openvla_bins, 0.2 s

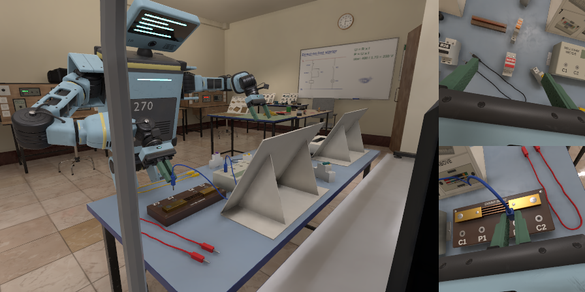R -160 104 770, 52 80 -31, -70 19 -69, 11. L 226 -151 1218, 37 92 -13, -69 18 -70, 110. Base. Camera 390, -1 -97 -24

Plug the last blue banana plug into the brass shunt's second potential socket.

128 141 131 128 128 128 0 128 128 128 128 128 128 255 128 128 128
